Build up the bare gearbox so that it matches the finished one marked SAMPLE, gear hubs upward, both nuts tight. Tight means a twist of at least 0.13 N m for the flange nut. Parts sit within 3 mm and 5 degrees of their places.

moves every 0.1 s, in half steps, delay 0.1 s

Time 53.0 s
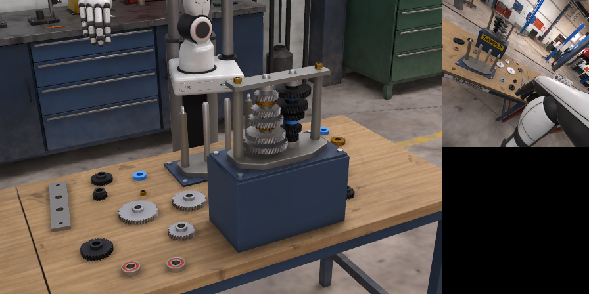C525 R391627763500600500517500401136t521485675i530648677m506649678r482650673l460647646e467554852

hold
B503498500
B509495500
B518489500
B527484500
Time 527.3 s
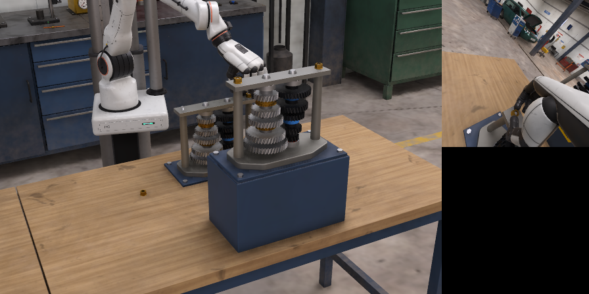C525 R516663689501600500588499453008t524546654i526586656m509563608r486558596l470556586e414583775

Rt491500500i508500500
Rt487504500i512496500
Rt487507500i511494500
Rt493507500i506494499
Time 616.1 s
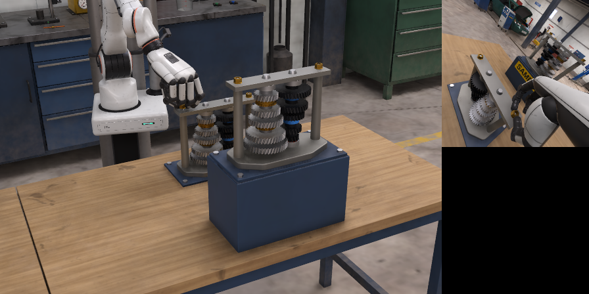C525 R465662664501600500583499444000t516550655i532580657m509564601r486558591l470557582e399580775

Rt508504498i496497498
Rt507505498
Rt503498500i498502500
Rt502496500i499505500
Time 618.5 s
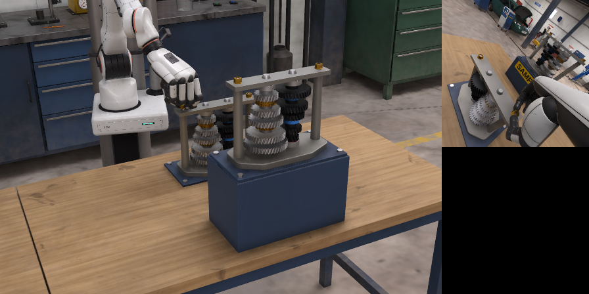C525 R465662664501600500583499444004t525548655i526583657m509564601r486558591l470557582e399580775

R499498501t496496500i502504500
Rt490500500i508500500
Rt486504500i513496500
Rt487507500i511494500
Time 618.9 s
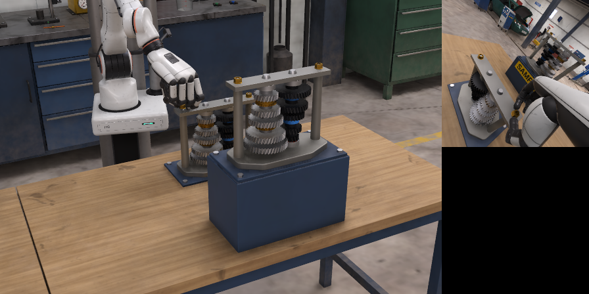C525 R465662664501600500583499444011t521543655i529587657m509564601r486558591l470557582e399580775

Rt493507499i505494499
Rt500507499i500494499
Rt505507499i497493499
Rt506506499i496494499
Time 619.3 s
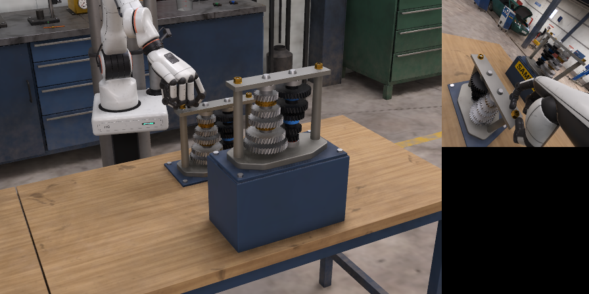C525 R465662664501600500583499444000t510552655i539579656m509564601r486558591l470557582e399580775

Rt506504499i497497499
Rt506502499i497498499
Rt506502498i496499498
Rt507502498i495499498
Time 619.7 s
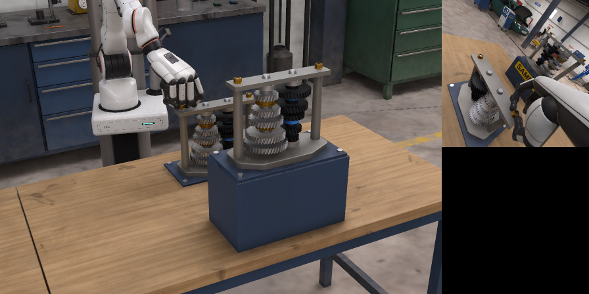C525 R464662664501600500583499444000t513552655i537577657m509564601r486558591l470557582e399580775

Rt508502498i494499498
Rt509502498i494498498
Rt509503498i495497498
Rt508504498i497497498
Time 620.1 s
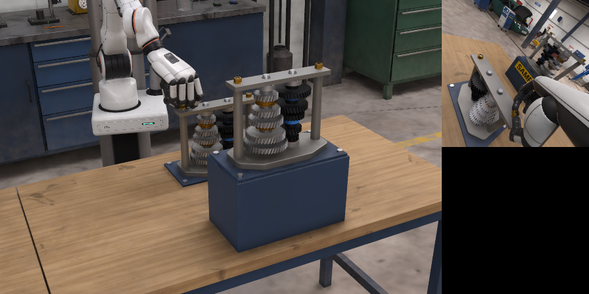C525 R465662664501600500583499444002t519549655i530581657m509564601r486558591l470557582e399580775

hold
Rt503498500i499503500
Rt501495500i499505500
Rt499495500i500505500
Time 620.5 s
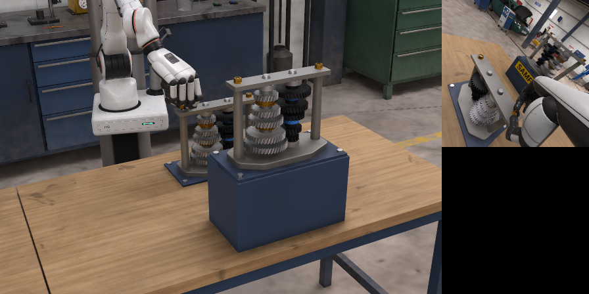C525 R465662664501600500583499444004t526548655i526582657m509564601r486558591l470557582e399580775

Rt493498500i505502500
Rt487502500i511498500
Rt486506500i513494500
Rt490507500i508494500
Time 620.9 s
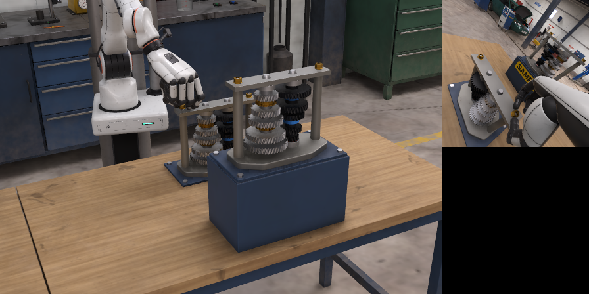C525 R465662664501600500583499444009t519544655i532586657m509564601r486558591l470557582e399580775

Rt497507499i502494499
Rt503507499i497494499
Rt506507499i496493498
Rt506504499i497496499
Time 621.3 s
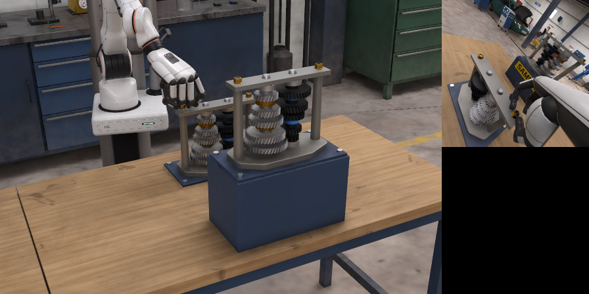C525 R465662664501600500583499444000t510552655i538578656m509564601r486558591l470557582e399580775

Ri497498499
Rt506502498i496498498
Rt507502498i495499498
Rt508502498i495499498
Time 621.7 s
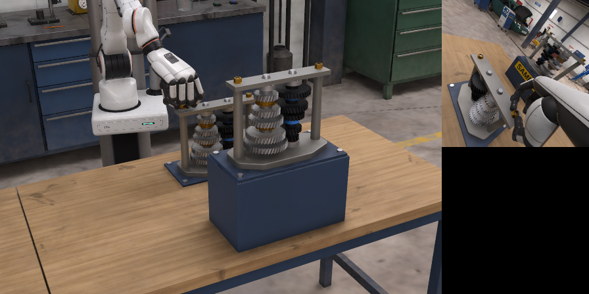C525 R465662664501600500583499444000t513552655i536578657m509564601r486558591l470557582e399580775

Rt509502498i495498498
Rt509503498i495498498
Rt508504498i495497498
Rt507505498
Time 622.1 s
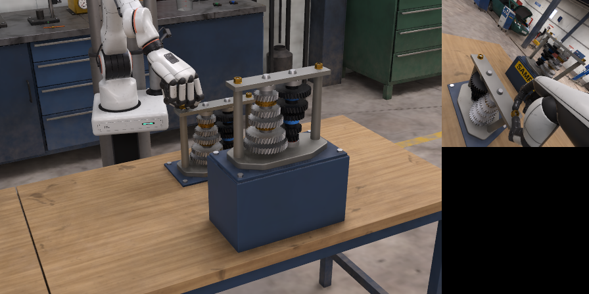C525 R465662664501600500583499444003t521548655i529581657m509564601r486558591l470557582e399580775

Rt504499500i499501500
Rt502496500i499504500
Rt500495500i499505500
Rt496497500i503504500
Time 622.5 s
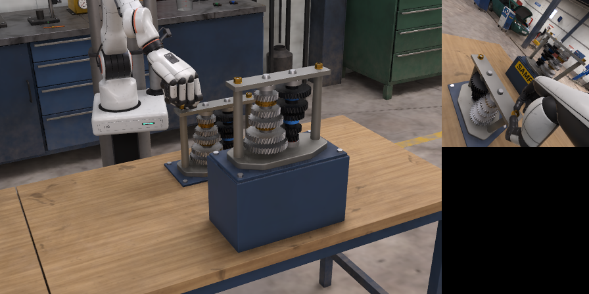C525 R465662664501600500583499444006t526546655i526583657m509564601r486558591l470557582e399580775

Rt490501500i510500500
Rt486505500i513495500
Rt487507500i510494500
Rt494506499i504494499
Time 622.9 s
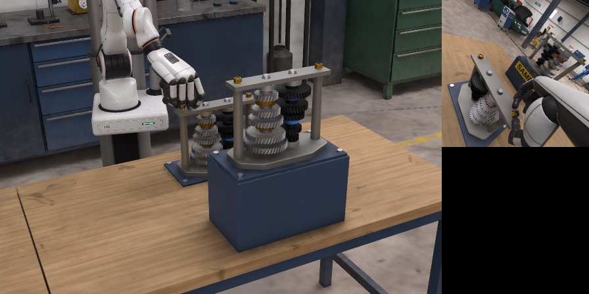C525 R465662664501600500583499444007t516546655i535585657m509564601r486558591l470557582e399580775

Rt501506499i499494499
Rt505507499i496493498
Rt506505500
Ri497497499
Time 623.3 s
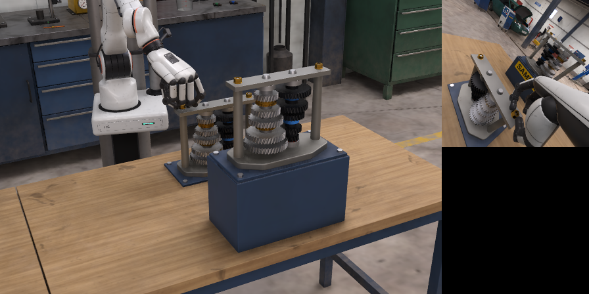C525 R465662664501600500583499444000t511552655i538577656m509564601r486558591l470557582e399580775

Rt506503499i497498499
Rt507502498i496498498
Rt508502498i495499498
Rt509502498i494499498
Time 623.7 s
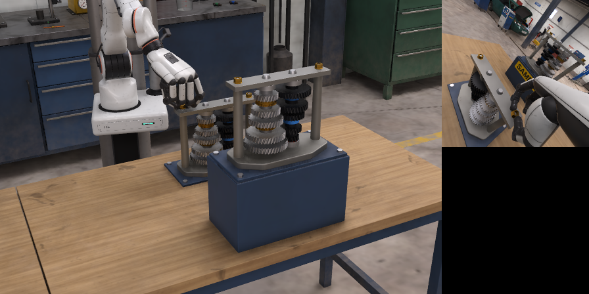C525 R464662664501600500583499444000t514551656i536578657m509564601r486558591l470557582e399580775

Rt509503498i494498498
Rt509503498i495497498
Ri497496498
Rt504500499i498500499
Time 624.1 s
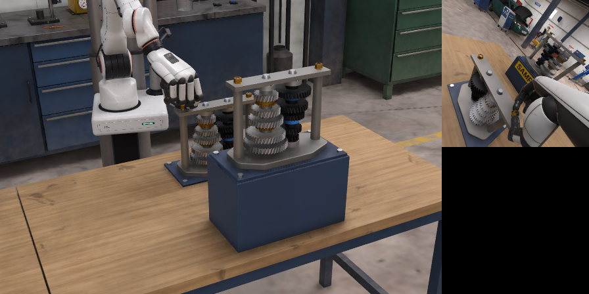C525 R465662664501600500583499444003t522548656i528582657m509564601r486558591l470557582e399580775

Rt502497499i499503499
Rt502495500i499505500
R499498501t498496500i501504500
Rt492499500i507501500
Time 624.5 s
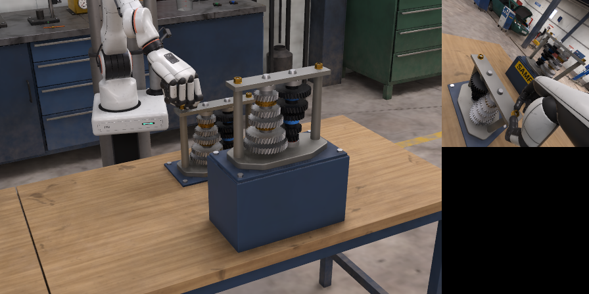C525 R465662664501600500583499444008t526545655i525585657m509564601r486558591l470557582e399580775

Rt486503500i512497500
Rt486507500i512494500
Rt492507500i507494500
Rt499507499i501494499
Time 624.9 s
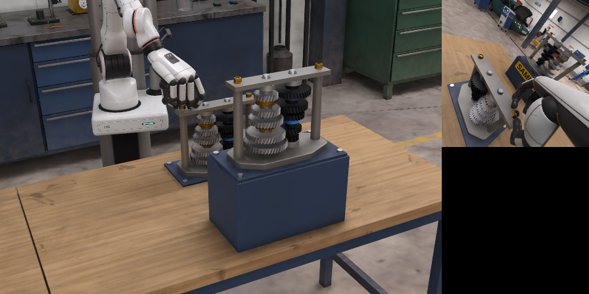C525 R465662664501600500583499444005t512547655i538584657m509564601r486558591l470557582e399580775

Rt504506499i497493498
Rt505506499i495493498
Rt505504499i496496499
Rt506503499i497498499
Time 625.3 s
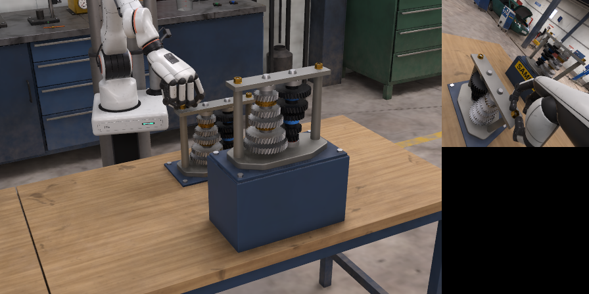C525 R465662664501600500583499444000t511553655i538576656m509564601r486558591l470557582e399580775

Rt507502499i497499499
Rt508502498i496499498
Rt508502498i494499498
Rt508502498i494499498
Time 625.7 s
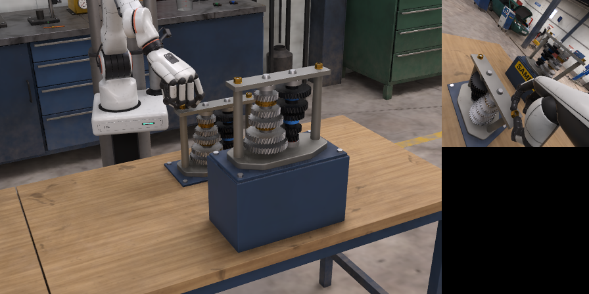C525 R465662664501600500583499444000t515551656i534579657m509564601r486558591l470557582e399580775

Rt509503498i495498498
Rt508504498i496497498
Rt506505498
Rt503498500i499502500
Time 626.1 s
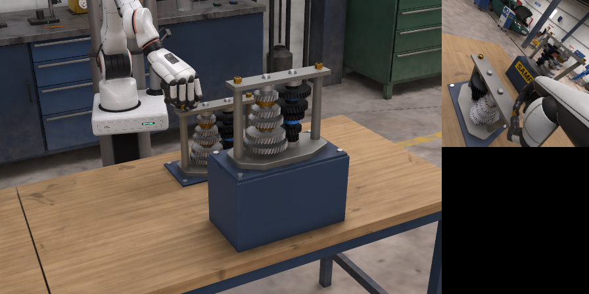C525 R465662664501600500583499444003t524548655i527582657m509564601r486558591l470557582e399580775

Rt501495500i499505500
Ri500505500
Rt494498500i504503500
Rt488502500i510499500
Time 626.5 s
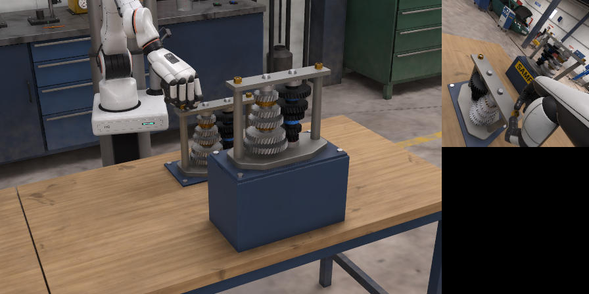C525 R465662664501600500583499444009t526544655i525586657m509564601r486558591l470557582e399580775

Rt485505500i513495500
Rt489507500i509493500
Rt496507499i503494499
Rt502507499i498494499
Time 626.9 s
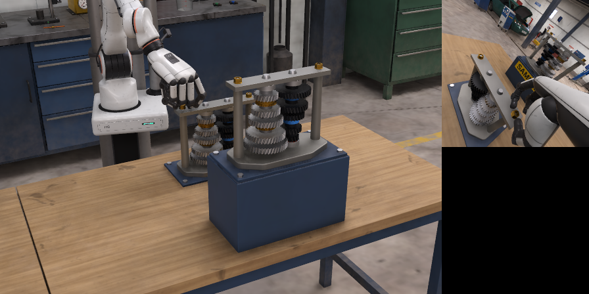C525 R465662664501600500583499444003t510548655i539582657m509564601r486558591l470557582e399580775

Rt505507498i496493498
Rt506504499i497495499
Rt506503499i497497499
Rt506502499i496498498
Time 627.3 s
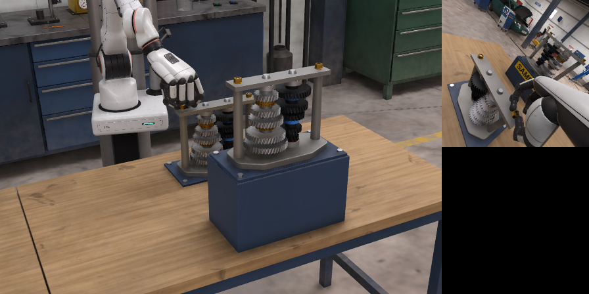C525 R465662664501600500583499444000t511553655i537576656m509564601r486558591l470557582e399580775

Rt507502499i496499498
Rt508502498i495499498
Rt509502498i495499498
Rt509502498i494498498
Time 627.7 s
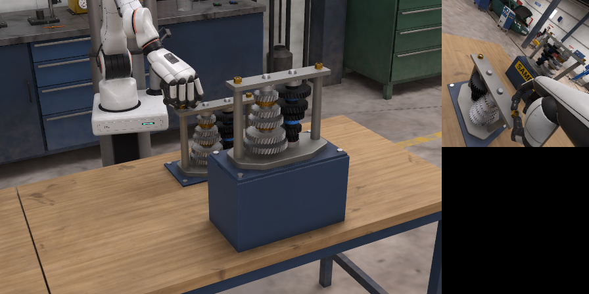C525 R465662664501600500583499444000t516551655i533579657m509564601r486558591l470557582e399580775

Rt509503498i495497498
Rt507504498
Rt504500500i499501500
Rt502497500i499504500
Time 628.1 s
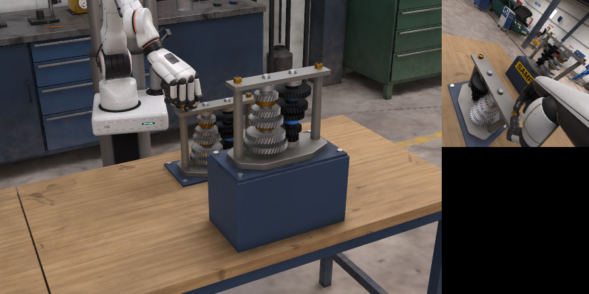C525 R465662664501600501583499444003t524548655i526582657m509564601r486558591l470557582e399580775

Rt501496500i499505500
Rt497497500i502504500
Rt491499500i508500500
Rt486504500i512496500
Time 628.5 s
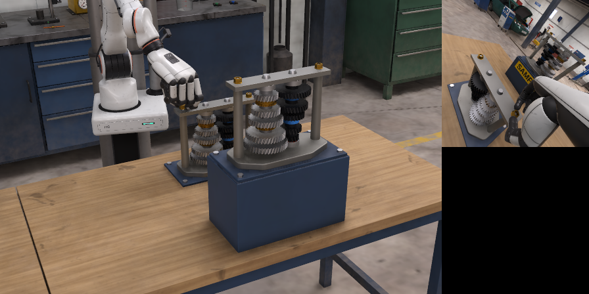C525 R465662664501600500583499444010t525544655i526586657m509564601r486558591l470557582e399580775

Rt487506500i512494500
Rt493507499i506494499
Rt500507499i500494499
Rt505507499i496493499
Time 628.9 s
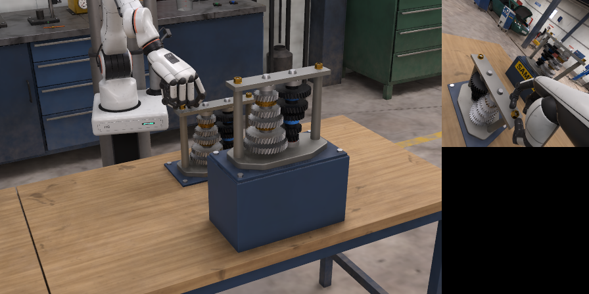C525 R465662664501600500583499444001t510550655i540581657m509564601r486558591l470557582e399580775

Rt506506499i496494499
Rt505504499i497497499
Rt506503499i497498498
Rt507502498i496499498
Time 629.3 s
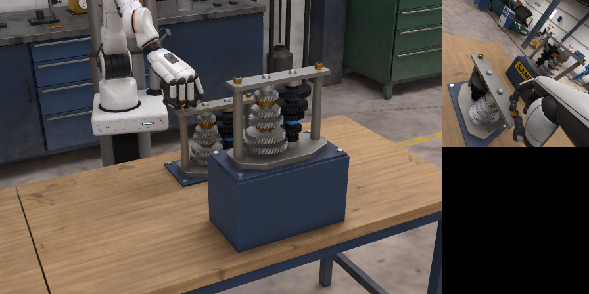C525 R464662664501600500583499444000t512553655i537576657m509564601r486558591l470557582e399580775

Rt508502498i495499498
Rt508502498i494499498
Rt509503498i494498498
Rt509504498i495497498
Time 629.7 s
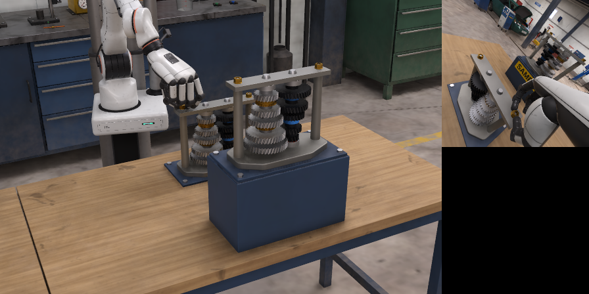C525 R465662664501600500583499444001t517549655i532580657m509564601r486558591l470557582e399580775

Rt508504498i497496498
Ri498496498
Rt502498499i498502499
Rt501495499i499505499
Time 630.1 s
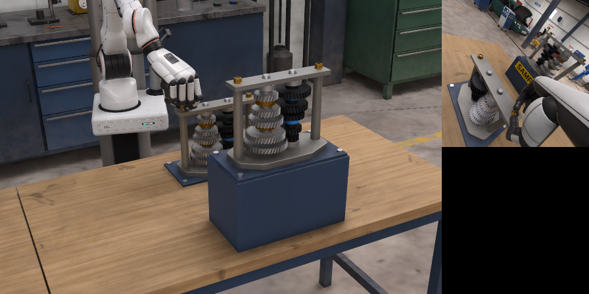C525 R465662664501600500583499444004t525548655i526582657m509564601r486558591l470557582e399580775

Rt499496500i501505500
Rt494498500i506502500
Rt487502500i511498500
Rt486506500i513494500
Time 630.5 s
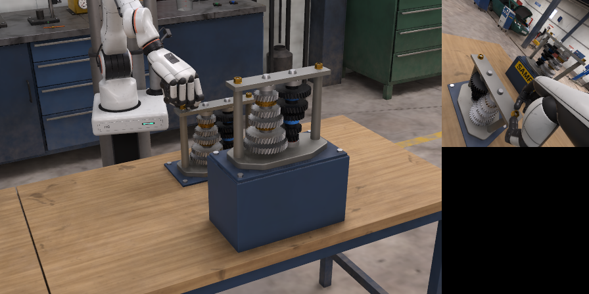C525 R465662664501600500583499444010t524544655i528587657m509564601r486558591l470557582e399580775

Rt490507500i508494500
Rt498507500i502494500
Rt503507499i497494498
Rt505507499i495493498
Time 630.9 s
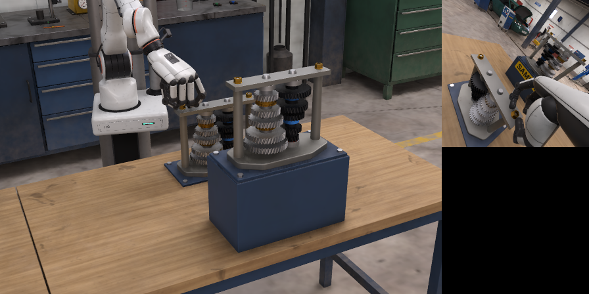C525 R465662664501600500583499444000t510551655i540580657m509564601r486558591l470557582e399580775

Rt505504499i496496499
Rt506503499
R499500501t506502498i496498498
Rt507502498i495498498
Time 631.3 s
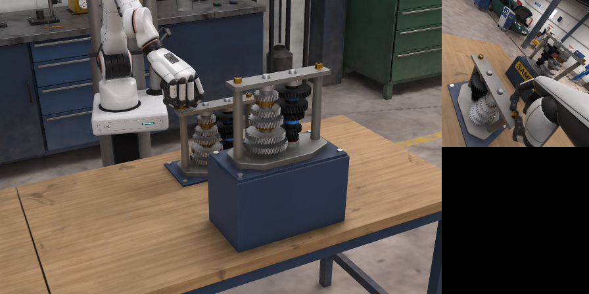C525 R465662664501600500583499444000t512552656i537577657m509564601r486558591l470557582e399580775

Rt508502498i495499498
Rt509502498i495499498
Rt509503498i495498498
Rt508504498i495497498
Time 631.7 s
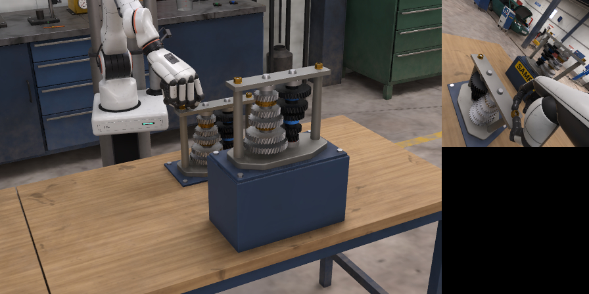C525 R465662664501600500583499444002t518549655i531580657m509564601r486558591l470557582e399580775

Rt506505498
Rt503499500i498502500
Rt502496500i500505500
Rt501495500
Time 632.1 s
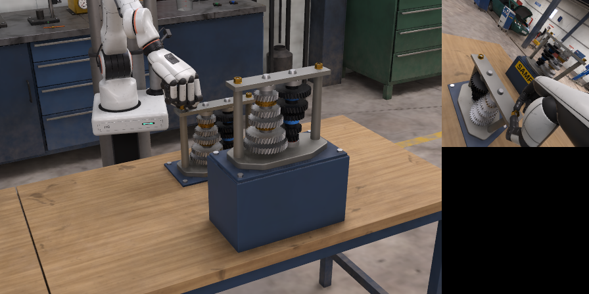C525 R465662664501600500583499444004t525548655i525582657m509564601r486558591l470557582e399580775

Rt496497500i504503500
Rt489501500i509499500
Rt485505500i512496500
Rt488507500i510494500
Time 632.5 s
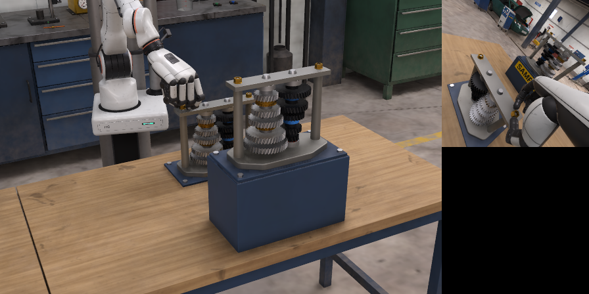C525 R465662664501600500583499444010t521544655i530586657m509564601r486558591l470557582e399580775

Rt495506499i505494499
Rt501506499i499494499
Rt505507499i496493498
Rt506505500i496495499
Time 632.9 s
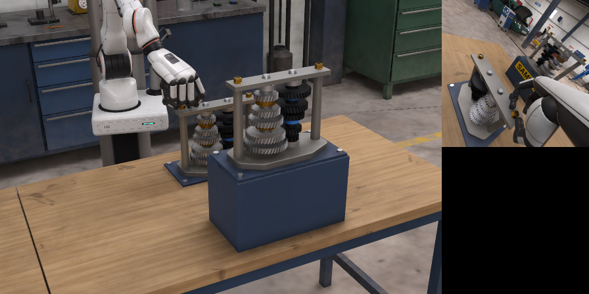C525 R465662664501600500583499444000t510551655i539579656m509564601r486558591l470557582e399580775

Rt505504499i497497499
Rt506503498i497498498
Rt507502498i496498498
Rt508502498i495499498
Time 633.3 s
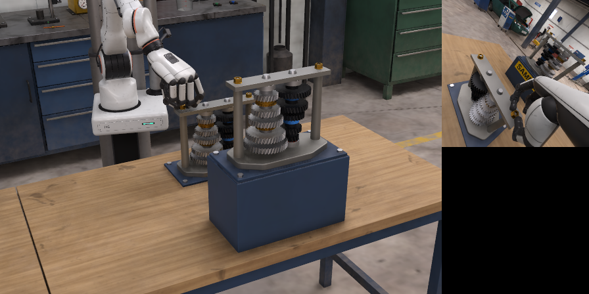C525 R465662664501600500583499444000t513552656i537578657m509564601r486558591l470557582e399580775

Rt509502498i494498498
Rt509503498i494498498
Rt508504498i494497498
Rt507505498
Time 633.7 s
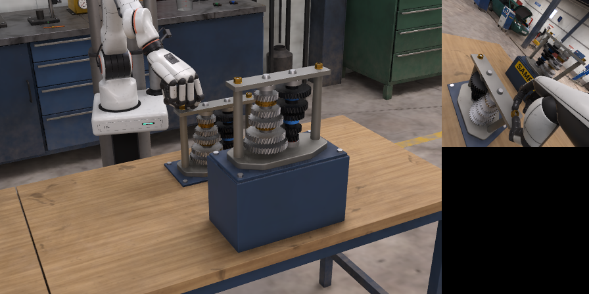C525 R465662664501600500583499444002t520548655i530581657m509564601r486558591l470557582e399580775

Rt504500500i498501500
Rt502497500i499504500
Rt501495499i499506500
Rt498496499i501504499
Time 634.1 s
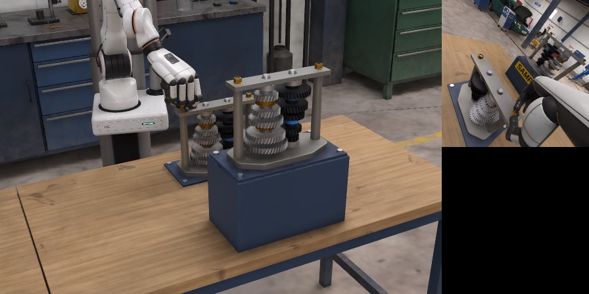C525 R465662664501600500583499444005t525547656i525583657m509564601r486558591l470557582e399580775

Rt492499500i507501500
Rt487504500i512497500
Rt487507500i513494500
Rt492507500i507494500
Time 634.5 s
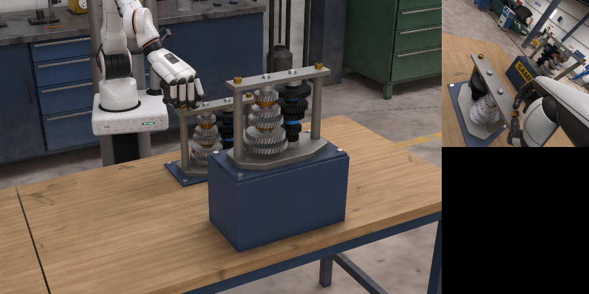C525 R465662664501600500583499444009t517544655i533586657m509564601r486558591l470557582e399580775

Rt499506499i501494499
Rt504507499i497493498
Rt505507499i495493498
Rt505504499i496496499
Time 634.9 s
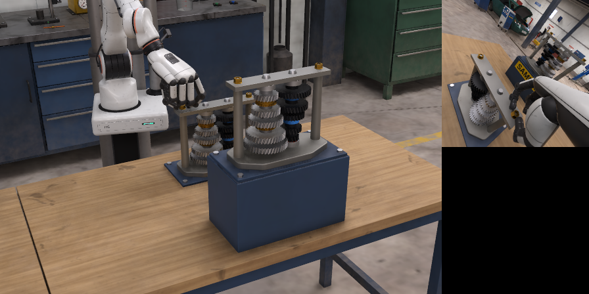C525 R465662664501600500583499444000t511552655i539577656m509564601r486558591l470557582e399580775

Rt505503499i496498499
Rt506502498i496498498
Rt508502498i496498498
Rt509502498i495498498
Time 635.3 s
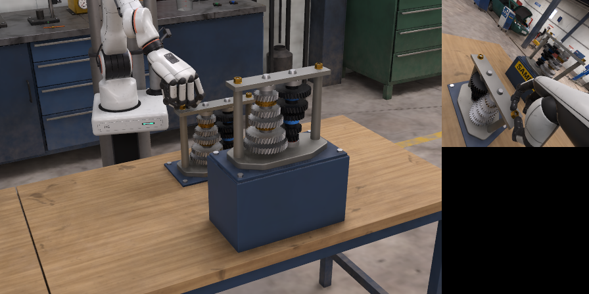C525 R465662664501600500583499444000t513551656i535579657m509564601r486558591l470557582e399580775

Rt509503498i494498498
Rt508504498i494497498
Rt508505498
hold
